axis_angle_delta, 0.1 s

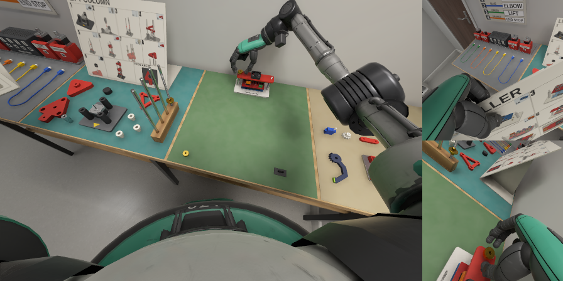R 649 -193 939, 2 6 -100, 34 94 6, 31, tips 15 24 124, 24 70 125, 6 70 125, -10 40 66, -22 39 59. L 344 626 1323, 7 -27 -96, -79 -60 11, 0, tips 15 -35 124, 20 -48 125, 4 -48 124, -13 -48 122, -28 -49 109. Base. Head -6 56. Camera 108 -7 1315, 49 -6 -87, -10 -99 1

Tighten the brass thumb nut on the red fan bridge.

right position: 0.0 0.0 0.0; rotation: -0.55 0.16 -0.82 0.2; gripper: 3.0; thumb: 0.0 0.1 0.0; index: 0.0 -0.1 0.0; middle: 0.0 -0.2 0.0; ring: 0.0 0.0 0.0; little: 0.0 0.0 0.0
left position: 0.0 0.0 0.1; gripper: 0.0; thumb: 0.1 -2.1 -0.8; index: -0.1 1.7 -0.8; middle: 0.1 0.5 -0.3; ring: 0.1 0.2 -0.1; little: 0.0 -0.1 0.0
